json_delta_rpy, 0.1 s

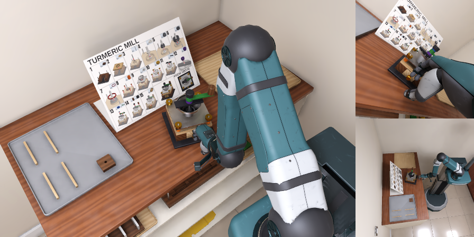R -26 -426 85, -5 -25 -97, -24 -94 25, 38, tips 15 21 125, 24 74 126, 6 74 126. Base. Camera 367 72 1029, -32 -53 -78, -85 53 -1

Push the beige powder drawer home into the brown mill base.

{"arm": {"position": {"x": 5.2, "y": 3.7, "z": 9.0}, "rotation": {"roll": 1.8, "pitch": -0.4, "yaw": 0.6}, "grip": 0.59, "thumb": {"thumb_x": 0.0, "thumb_y": -2.2, "thumb_z": 0.1}, "index": {"index_x": 0.0, "index_y": 2.3, "index_z": 0.1}, "middle": {"middle_x": 0.0, "middle_y": 2.3, "middle_z": 0.1}}}
